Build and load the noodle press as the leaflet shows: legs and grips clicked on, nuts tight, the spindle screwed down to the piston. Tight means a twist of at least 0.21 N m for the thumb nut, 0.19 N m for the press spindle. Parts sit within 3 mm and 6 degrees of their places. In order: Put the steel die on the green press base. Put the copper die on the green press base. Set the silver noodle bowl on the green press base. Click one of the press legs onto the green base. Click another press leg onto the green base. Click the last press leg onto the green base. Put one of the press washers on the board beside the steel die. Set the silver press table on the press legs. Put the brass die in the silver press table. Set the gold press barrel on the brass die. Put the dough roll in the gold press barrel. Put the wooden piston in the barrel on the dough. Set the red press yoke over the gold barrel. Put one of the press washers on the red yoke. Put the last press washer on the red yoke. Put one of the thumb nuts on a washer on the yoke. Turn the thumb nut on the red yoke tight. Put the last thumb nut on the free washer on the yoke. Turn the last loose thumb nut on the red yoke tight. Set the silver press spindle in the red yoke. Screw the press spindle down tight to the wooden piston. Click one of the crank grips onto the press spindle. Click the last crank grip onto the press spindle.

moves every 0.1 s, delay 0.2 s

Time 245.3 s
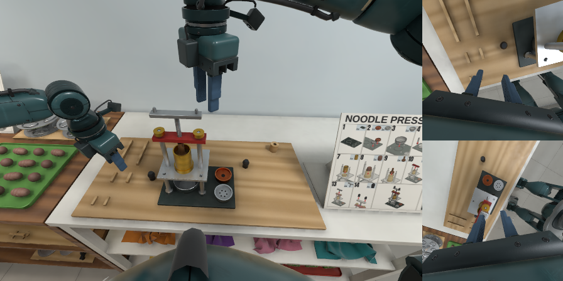C544 R505545327499600501569501427035e578507308 L438599332507599508578500438042e384531276

R538513490500457500500 L522529517503523497500
R536516490500459500500 L513524511501514498500
R525521492499470499500 L506514505501506499500
R514525496499483499500
R505517498
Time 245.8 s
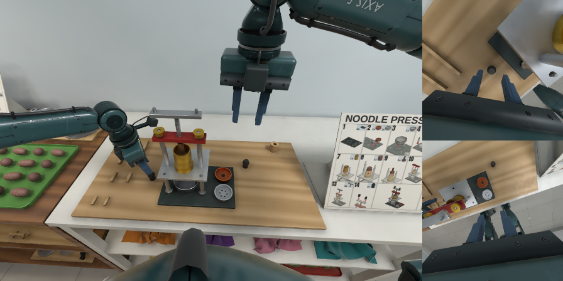C544 R523552322499600501599501490035e594515305 L449613340515599507547499412042e392538284

R501506499
R500501500500500500500
hold
hold
L500511501
L499522501e504507503
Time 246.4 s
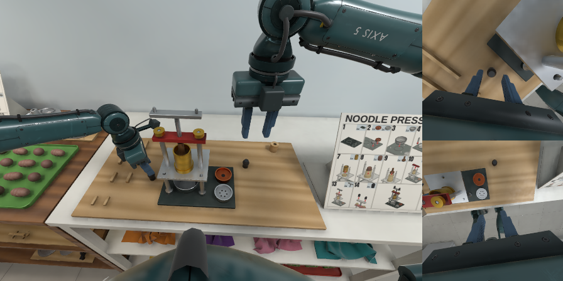C544 R526559321500600500600500505035e597520304 L450614341515599508546500411042e392539284

L500526500
R500500500 L500521500
L500513499
L500504500500500500500
hold
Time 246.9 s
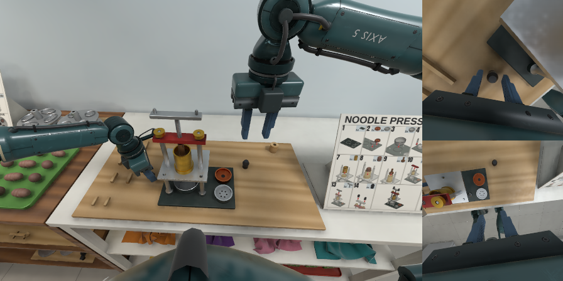C544 R526560321500600500600500505035e598520304 L449625341515599508546500411042e394544285

L500500500500500500475
hold
hold
hold
hold
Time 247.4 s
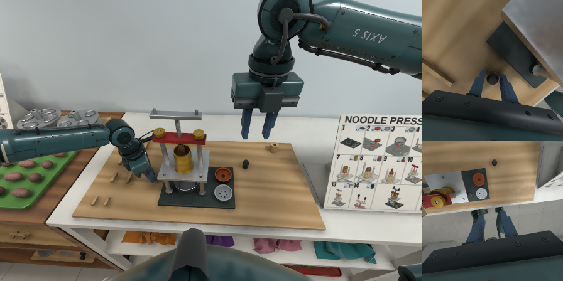C544 R526559321500600500600500505035e598520304 L449626341515599508546500411025e394544285

hold
L500499500
L500494500500500500490
L500488500
L500486500
L500487500
L500492500
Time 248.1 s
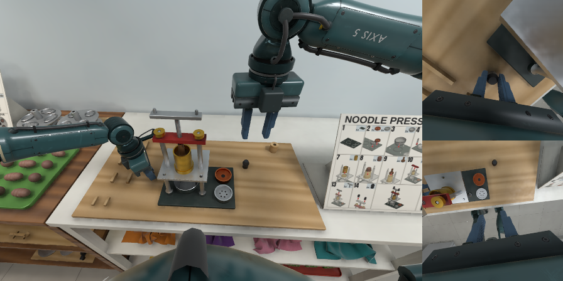C544 R526559321500600500600500505035e598520304 L449622341515599508546500411024e393542285

hold
hold
L499481500
Re499500500 L499462500e496480497
L500450500
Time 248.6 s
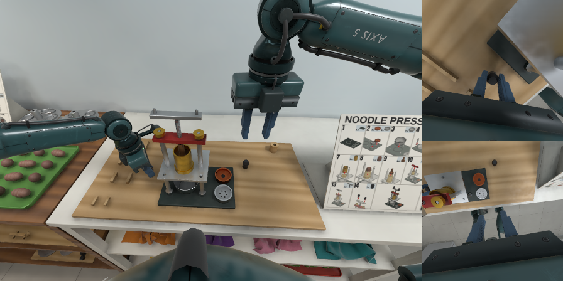C544 R526559321500600500600500505035e598520304 L449619341515599507546499411023e392540284

L500447500
L500444500499500501500
L500445500
L500445500e502474497
L500445500
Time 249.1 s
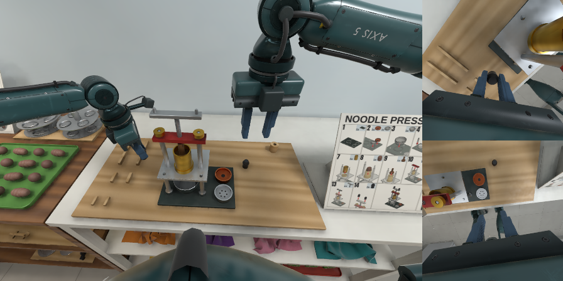C544 R526559321500600500600500505035e598520304 L449591341515599507546500411023e390527282

L500445500
L502445500500497500500
L509447498500487500500
L517452495500475500500e513471500
L523462493500466500500e517470501
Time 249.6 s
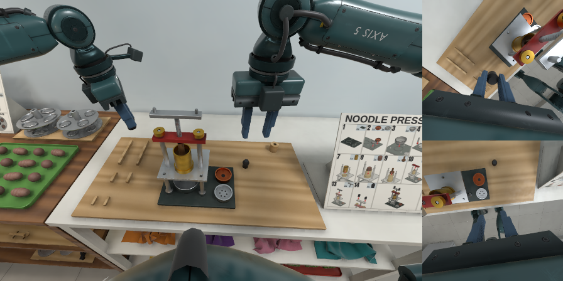C544 R526559321500600500600500505035e598519304 L450560341515599508550499413023e393515281

L527472492500460500500e519473503
L529479491500458500500e522475504
L527483492500459500500e524476504
L522489493500465500500e521481503
L517493494500474499500e516486502
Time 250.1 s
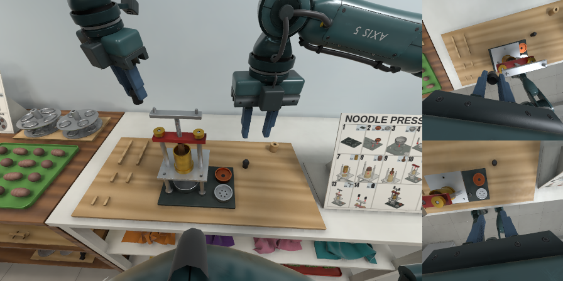C544 R526559321500600500600500505035e597519304 L464543337506599515593500464023e404500282

L509497497500486499500
hold
L500500500500499500500
hold
hold
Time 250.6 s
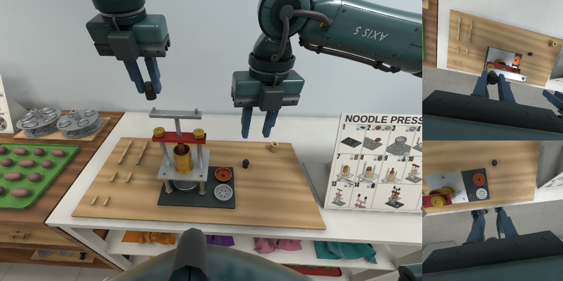C544 R526559321500600500600500505035e597519304 L470540335501599516600500495023e408496283

L500509500
L500517499
L500517499
L500513499
L500512500
